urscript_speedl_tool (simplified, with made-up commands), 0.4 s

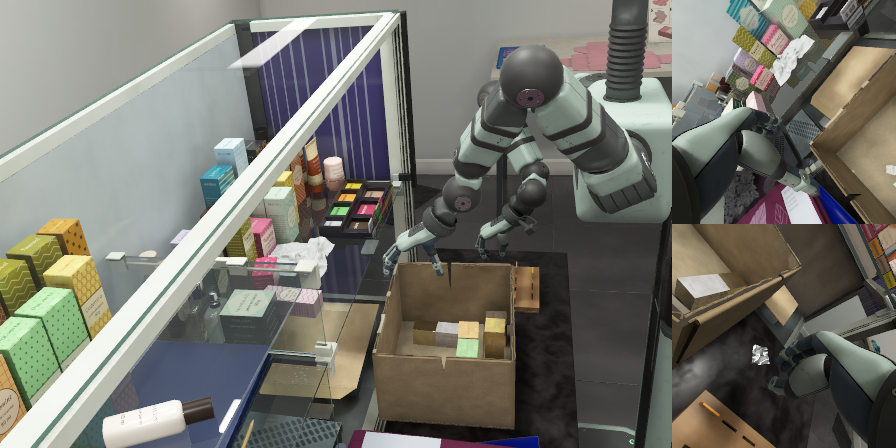R 306 942 1524, 2 100 1, -97 1 25, 17, tips 13 25 104, 18 54 105, 3 54 105, -10 55 102. L 76 724 1148, -1 100 0, 97 1 -24, 81, tips 13 10 103, 18 -89 104, 3 -89 105, -11 -90 102. Base. Camera 1093, -5 46 88, 99 11 0

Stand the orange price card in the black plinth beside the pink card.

right: speedl(in_tool([0.001, -0.039, 0.033, -0.01, -0.02, -0.01]), a=5)
right: rq_move(200)
right: set_thumb([0.000, 0.000, 0.000])
right: set_index([0.000, 0.000, 0.000])
right: set_middle([0.000, 0.000, 0.000])
right: set_ring([0.000, 0.000, 0.000])
left: speedl(in_tool([0.000, -0.001, 0.000, 0.00, 0.00, 0.00]), a=5)
left: rq_move(0)
left: set_thumb([0.000, 0.000, 0.000])
left: set_index([0.000, 0.000, 0.000])
left: set_middle([0.000, 0.000, 0.000])
left: set_ring([0.000, 0.000, 0.000])
set_base([0.000, 0.000, 0.000])
